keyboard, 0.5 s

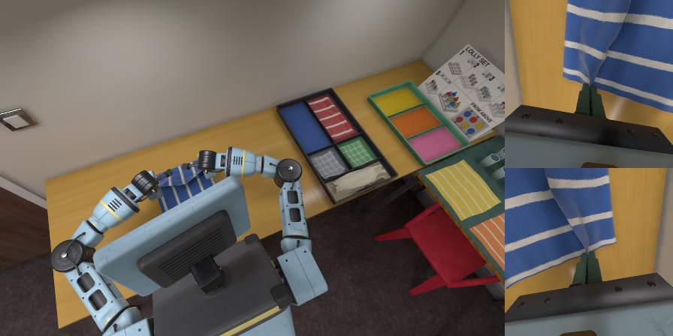R -165 1064 549, -14 94 32, -38 -35 86, 1. L -378 1063 451, -14 94 32, 38 35 -86, 2. Base. Camera 1943, 4 89 46, 100 -4 0

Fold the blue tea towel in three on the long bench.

R> d8 f26 s15 i11 j5 x1 L> d7 f26 s16 i11 j5 x2
